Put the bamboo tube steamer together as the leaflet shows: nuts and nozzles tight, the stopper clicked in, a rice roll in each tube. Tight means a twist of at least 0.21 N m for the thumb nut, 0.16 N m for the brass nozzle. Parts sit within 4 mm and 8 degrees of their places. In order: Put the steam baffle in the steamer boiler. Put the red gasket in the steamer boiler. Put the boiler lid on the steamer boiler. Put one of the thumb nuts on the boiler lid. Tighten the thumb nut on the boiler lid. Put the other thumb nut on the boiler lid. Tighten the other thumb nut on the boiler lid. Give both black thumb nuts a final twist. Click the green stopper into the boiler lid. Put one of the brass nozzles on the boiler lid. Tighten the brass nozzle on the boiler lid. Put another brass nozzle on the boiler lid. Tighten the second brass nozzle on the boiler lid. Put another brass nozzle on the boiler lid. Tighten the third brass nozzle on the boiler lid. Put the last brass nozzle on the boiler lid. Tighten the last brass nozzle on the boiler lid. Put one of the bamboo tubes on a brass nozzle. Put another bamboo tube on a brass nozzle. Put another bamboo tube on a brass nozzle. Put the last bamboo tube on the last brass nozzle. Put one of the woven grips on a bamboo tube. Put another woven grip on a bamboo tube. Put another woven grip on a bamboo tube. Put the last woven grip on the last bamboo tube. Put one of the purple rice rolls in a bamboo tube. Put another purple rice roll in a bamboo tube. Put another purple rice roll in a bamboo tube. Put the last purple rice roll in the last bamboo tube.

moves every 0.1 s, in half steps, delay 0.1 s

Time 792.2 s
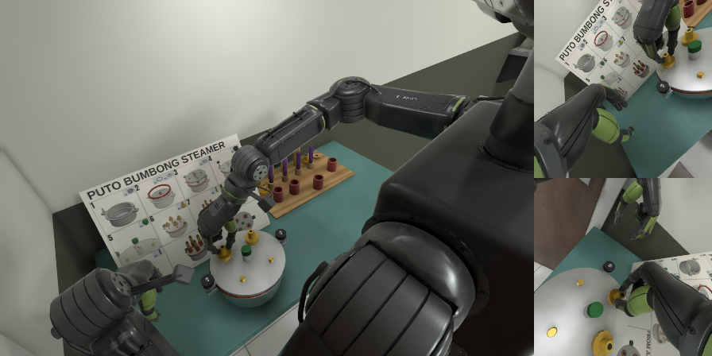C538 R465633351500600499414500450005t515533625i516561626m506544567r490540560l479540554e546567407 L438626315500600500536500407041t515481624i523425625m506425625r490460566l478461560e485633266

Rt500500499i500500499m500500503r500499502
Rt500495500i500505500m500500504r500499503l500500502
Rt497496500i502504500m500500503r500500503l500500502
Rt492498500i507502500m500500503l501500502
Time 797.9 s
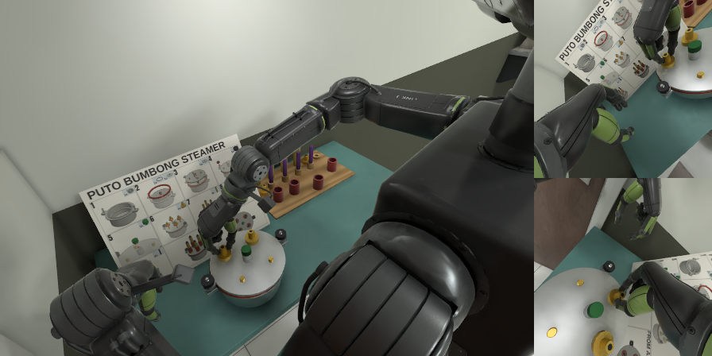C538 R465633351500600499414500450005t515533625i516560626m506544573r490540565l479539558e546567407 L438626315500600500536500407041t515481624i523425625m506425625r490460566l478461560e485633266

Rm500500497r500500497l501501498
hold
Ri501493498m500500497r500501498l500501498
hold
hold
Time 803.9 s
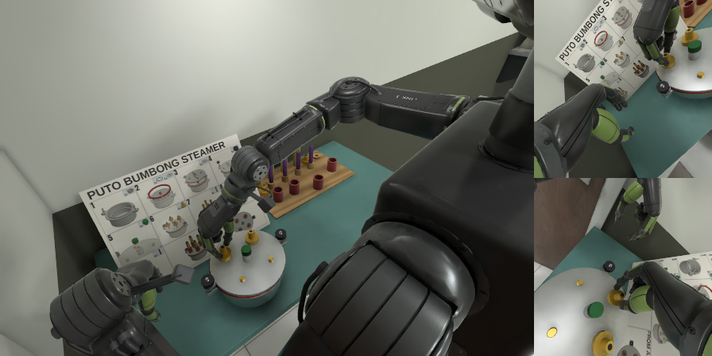C538 R465633351500600499414500450003t501534625i528558626m506545574r490541565l478539559e546567407 L438626315500600500536500407041t515481624i523425625m506425625r490460566l478461560e485633266

Rt507508499i495492498
Rt507504500i497496499
Ri497497499
Rt507502500
Rt508503499i496497498
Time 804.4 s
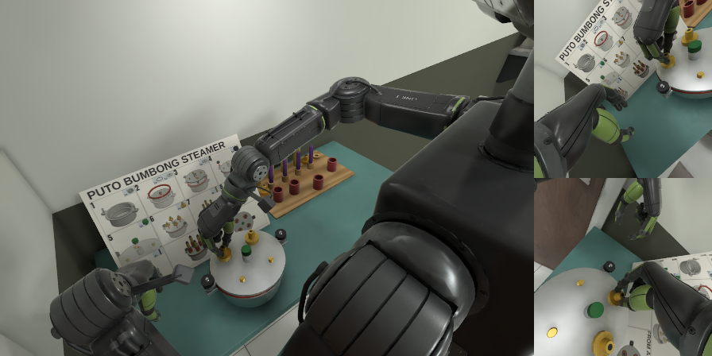C538 R465633351500600499414500449000t505537625i524555626m506545574r490541565l478539559e546567407 L438625315500600500536500407041t515481624i523425625m506425625r490460566l478461560e485633266

Rt509503498i495497498
Rt510504498i495497498
Rt510504498i495496498
hold
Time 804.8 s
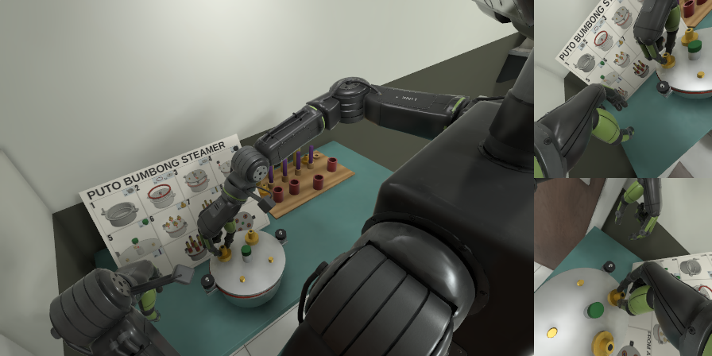C538 R465633351500600499414500449003t510534625i519559626m506545574r490541565l478539559e546567407 L438626315500600500536500407041t515481624i523425625m506425625r490460566l478461560e485633266

Rt507506499
Rt504498500i499502500
Rt503495500i498505500
R504498500t501495500i499505500
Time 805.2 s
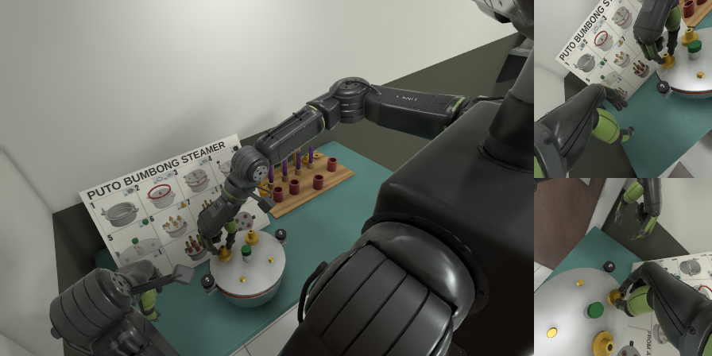C538 R465633351500600499414500449006t515532625i516561626m506545574r490541565l478539559e546567407 L438626315500600500536500407041t515481624i523425625m506425625r490460566l478461560e485633266

Rt496497500i504503500
Rt490501500i510499500
Rt487505500i513495500
Rt489508500i509493500
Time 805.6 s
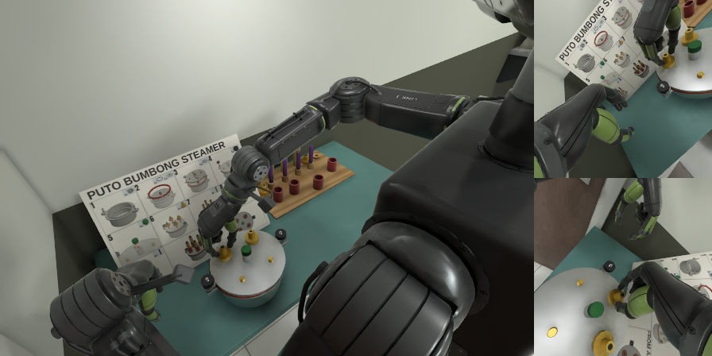C538 R465633351500600499414500450011t509529625i522564626m506545574r490541565l478539559e546567407 L438626315500600500536500407041t515481624i523425625m506425625r490460566l478461560e485633266

Rt496508500i503493500
R502498500t503508500i497492499
Rt507508499i495492498
Rt507505500i496495499
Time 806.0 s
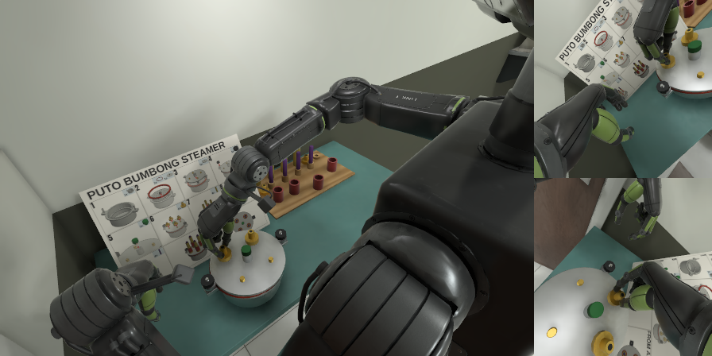C538 R465633351500600499414500450000t503537625i527555626m506545574r490541565l478539559e546567407 L438626315500600500536500407041t515481624i523425625m506425625r490460566l478461560e485633266

hold
Rt507503499i497497498
Rt508503499i496497498
Rt509503499i495497498
Rt510504499i495497498
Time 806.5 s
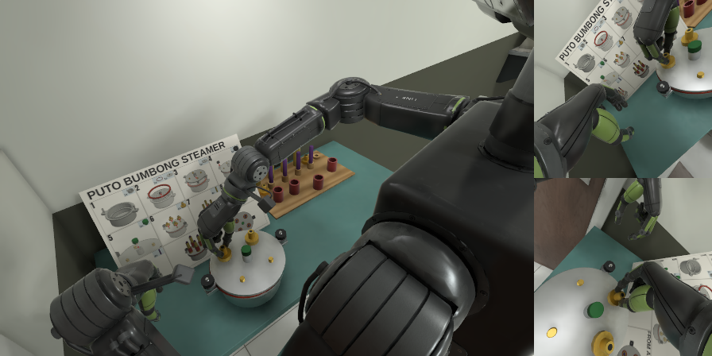C538 R465633351500600499414500449000t505536625i524556626m506545574r490541565l478539559e546568407 L438626315500600500536500407041t515481624i523425625m506425625r490460566l478461560e485633266

Rt510505498i495496498
Rt510506498i496495498
Rt509507498
Rt505500500i498501500
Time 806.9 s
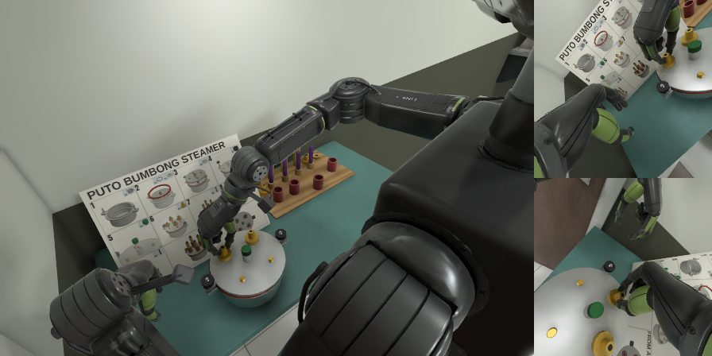C538 R465633351500600499414500449004t511533625i517559626m506545574r490541565l478539559e546568407 L438626315500600500536500407041t515481624i523425625m506425625r490460566l478461560e485633266

Rt504497500i499504500
Rt502496500i499505500
Rt498497500i502504500
Rt492499500i508501500
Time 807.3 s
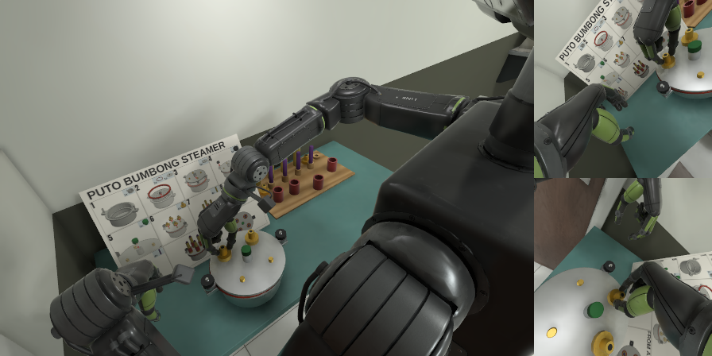C538 R465633351500600499414500449009t516530625i515563626m506545574r490541565l478539559e546567407 L438625315500600500536500407041t515481624i523425625m506425625r490460566l478461560e485633266

Rt488504500i512496500
Rt488507500i512494500
Rt494507500i506493500
Rt500508499i499493499
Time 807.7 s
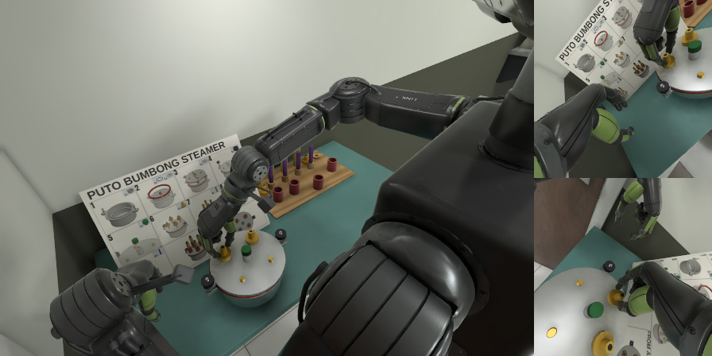C538 R465633351500600499414500450007t504531625i527561626m506545574r490541565l478539559e546567407 L438626315500600500536500407041t515481624i523425625m506425625r490460566l478461560e485633266

Rt506508499i495492498
Rt506507499i495492498
Rt506503500i497496499
Rt506502500i497497499
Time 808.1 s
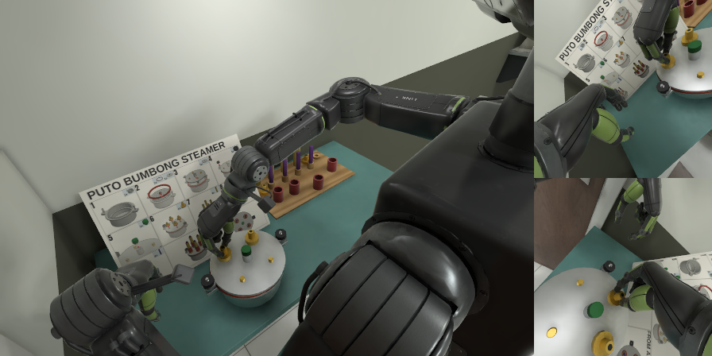C538 R465633351500600499414500450000t504539625i526555625m506545574r490541565l478539559e546567407 L438626315500600500536500407041t515481624i523425625m506425625r490460566l478461560e485633266

Rt507502500i496497499
Rt509502499i496497498
Rt509502499i495497498
Rt509503499i495497498
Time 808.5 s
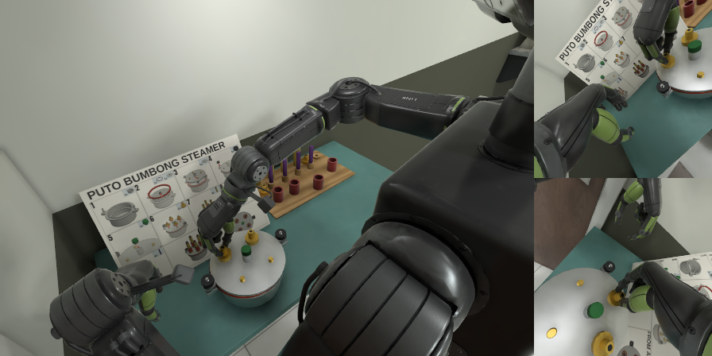C538 R465633351500600499414500449000t506537625i523557626m506545574r490541565l478539559e546567407 L438626315500600500536500407041t515481624i523425625m506425625r490460566l478461560e485633266

Rt509504499
Rt508505499i497495499
Rt507505499
R504498500t504496500i498503500
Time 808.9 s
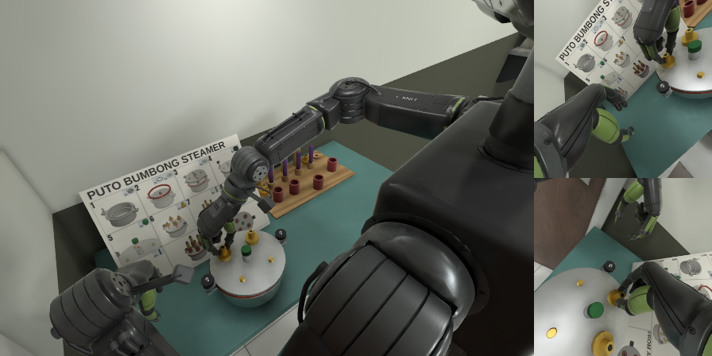C538 R465633351500600499414500449003t512535625i517560626m506545574r490541565l478539559e546568407 L438626315500600500536500407041t515481624i523425625m506425625r490460566l478461560e485633266

Rt503494500i499505500
Rt500494500i500505500
Rt494497500i505502500
Rt489502500i510498500
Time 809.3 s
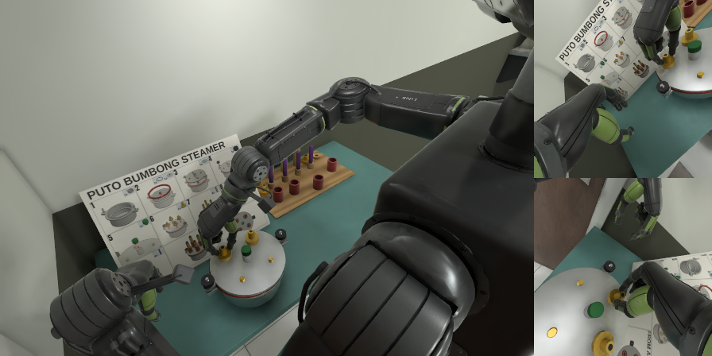C538 R465633351500600499414500450010t516529625i515564626m506545574r490541565l478539559e546568407 L438625315500600500536500407041t515481624i523425625m506425625r490460566l478461560e485633266

Rt487506500i512495500
Rt491507500i508493500
Rt498508500i503493499
Rt504508499i497492498
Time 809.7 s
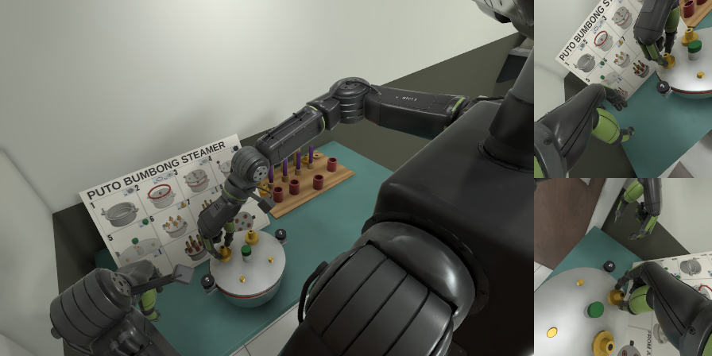C538 R465633351500600499414500450005t502533625i528560626m506545574r490541565l478539559e546568407 L438626315500600500536500407041t515481624i523425625m506425625r490460566l478461560e485633266

Rt507508499i495492498
Rt507505500i496496499
Rt507504500
Rt507503499i497497498
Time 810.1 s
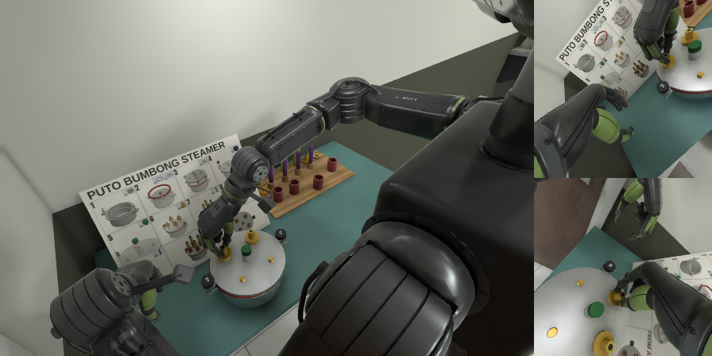C538 R465633351500600499414500450000t504537625i525555626m506545574r490541565l478539559e546568407 L438626315500600500536500407041t515481624i523425625m506425625r490460566l478461560e485633266

Rt508503499i496497498
Rt509503498i495497498
Rt510504499i495497499
Rt510505499i495496499
